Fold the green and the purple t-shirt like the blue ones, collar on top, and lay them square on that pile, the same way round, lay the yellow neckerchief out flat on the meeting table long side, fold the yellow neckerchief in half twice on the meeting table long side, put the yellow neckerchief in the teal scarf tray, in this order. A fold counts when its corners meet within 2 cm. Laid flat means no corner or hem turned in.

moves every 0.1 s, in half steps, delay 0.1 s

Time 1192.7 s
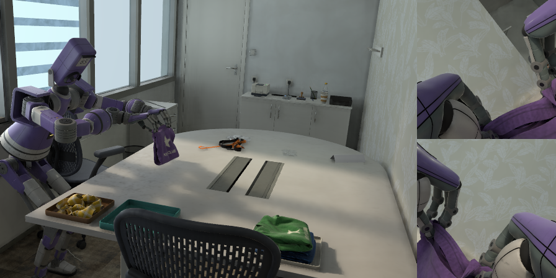C515 R438626768570571501571430501002t516536625i522552626m502554626r487548622e349616701 L450626792560571463440570538001t517462624i519444625m508446627r487452622e378626887

R532492528499512494500e532496545 L543490523498506496500
R529492528499510494500 L541492524498506496500
R524494525499508494500 L534494521498506496500
R516498519501506496500 L524498515498504496500
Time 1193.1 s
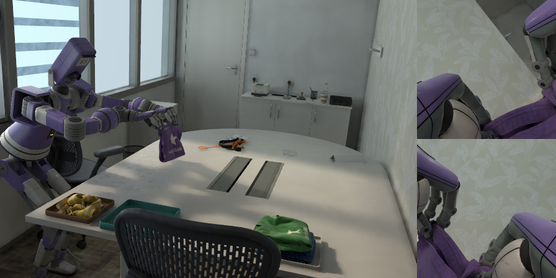C515 R445624773573568495568427496002t516536625i522552626m502554626r487548622e356616711 L459624796560568459444573539001t517462624i519444625m508446627r487452622e378623889

R509500509500504497500 L514498508
hold
R500500500500500500500
hold
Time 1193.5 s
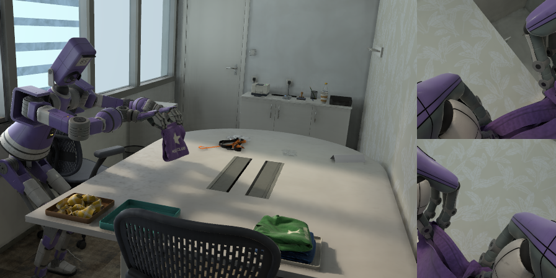C515 R448624776574567492567426494002t516536625i522552626m502554626r487548622e358617715 L463623798560567457446574540001t517462624i519444625m508446627r487452622e378622889

hold
hold
hold
hold
